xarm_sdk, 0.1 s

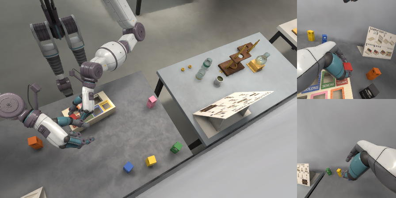R 734 -83 356, 17 76 -62, 98 -7 19, 24, tips 22 27 153, 22 88 155, 8 55 93. L 555 -112 138, 8 -74 -67, -99 -12 0, 17, tips 22 -31 154, 23 -82 155, 9 -56 79. Base. Camera 978 -81 1049, -34 35 -88, 49 86 15
right.set_servo_cartesian([734.5, -83.2, 355.9, 163.4, -49.5, 98.9])
right.set_gripper_position(170)
right.move_thumb(21.7, 27.3, 153.1)
right.move_index(22.2, 88.0, 154.6)
right.move_middle(8.3, 54.9, 93.0)
left.set_servo_cartesian([555.4, -111.7, 137.9, 179.6, -47.8, -82.9])
left.set_gripper_position(124)
left.move_thumb(21.9, -31.2, 153.7)
left.move_index(22.8, -82.3, 154.8)
left.move_middle(8.7, -55.6, 79.0)
base.move(0.0, 0.0, 0.0)

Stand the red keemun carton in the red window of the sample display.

right.set_servo_cartesian([734.1, -82.3, 356.8, 163.3, -49.5, 99.0])
right.set_gripper_position(168)
right.move_thumb(21.8, 26.8, 153.2)
right.move_index(22.8, 87.3, 154.6)
right.move_middle(8.2, 54.9, 93.0)
left.set_servo_cartesian([551.8, -101.1, 112.9, 179.5, -53.9, -82.9])
left.set_gripper_position(16)
left.move_thumb(22.3, -40.9, 151.1)
left.move_index(24.8, -72.7, 152.8)
left.move_middle(8.7, -54.8, 79.6)
